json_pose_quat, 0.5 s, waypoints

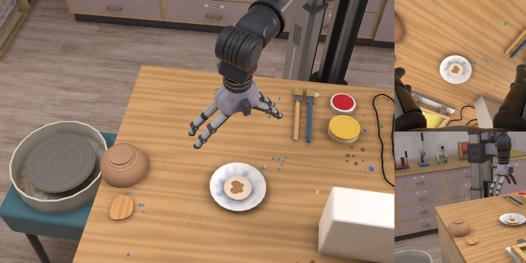R 365 -885 164, 0 0 -100, 21 98 0, 126, tips 18 -100 127, 18 102 129, -18 102 129, -18 -102 129. Camera 873 -1312 1007, -52 33 -79, 57 82 -4
{"arm": {"position": [0.365, -0.885, 0.164], "rotation": [0.001, -0.105, -0.994, -0.002], "gripper": 0.126, "thumb": [0.018, -0.100, 0.127], "index": [0.018, 0.102, 0.129], "middle": [-0.018, 0.102, 0.129], "ring": [-0.018, -0.102, 0.129]}}

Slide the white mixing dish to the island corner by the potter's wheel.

{"arm": {"position": [0.421, -0.910, 0.164], "rotation": [-0.002, -0.130, -0.992, 0.001], "thumb": [0.018, -0.102, 0.127], "index": [0.018, 0.103, 0.128], "middle": [-0.018, 0.103, 0.128], "ring": [-0.018, -0.103, 0.128]}}
